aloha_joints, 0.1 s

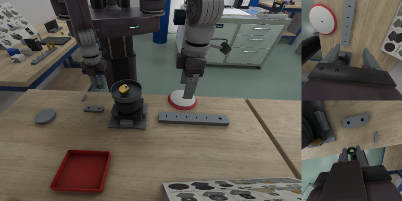R joints -14 23 54 111 -1 -8 35, 275 -135 99, 0 0 -100, -34 -94 0, 29. L joints -4 42 19 77 0 42 -106, 532 161 212, 0 0 -100, 94 -35 0, 70. Torso joints 877. Base. Camera 851 -71 499, -69 23 -68, 30 95 2
[-0.061, 0.737, 0.325, 1.345, -0.007, 0.729, -1.857, 0.75, -0.244, 0.406, 0.950, 1.931, -0.011, -0.143, 0.607, 0.31, 0.877, 0.000, 0.000, 0.000]

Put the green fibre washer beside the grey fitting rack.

[-0.062, 0.736, 0.326, 1.346, -0.007, 0.730, -1.857, 0.75, -0.247, 0.550, 1.013, 1.809, 0.026, -0.235, 0.572, 0.25, 0.877, 0.000, 0.000, 0.000]
